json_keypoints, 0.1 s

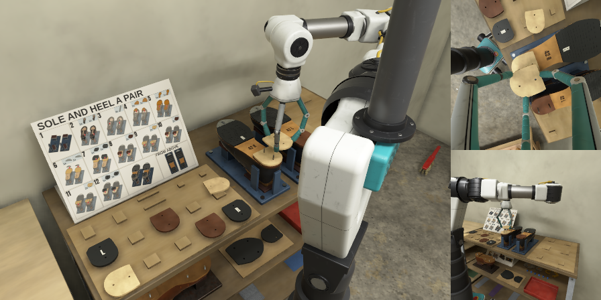R 261 -283 186, 1 1 -100, 27 -96 0, 69, tips 0 -40 199, 35 21 199, -36 21 199. Base. Camera -67 510 823, 42 -66 -62, -84 -54 0
{"arm": {"points": [259.2, -283.3, 306.4, 248.9, -239.6, 186.5, 272.8, -325.6, 186.4], "thumb": [0.0, -40.0, 198.9], "index": [35.5, 21.2, 199.3], "middle": [-36.1, 21.0, 199.5]}, "base": [0.0, 0.0, 0.000]}

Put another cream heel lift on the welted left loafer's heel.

{"arm": {"points": [238.7, -345.8, 303.6, 230.1, -310.5, 183.3, 250.0, -382.2, 183.9], "thumb": [0.0, -22.1, 195.6], "index": [12.6, 6.6, 194.2], "middle": [-13.3, 6.9, 194.5]}, "base": [0.1, 0.0, 0.000]}
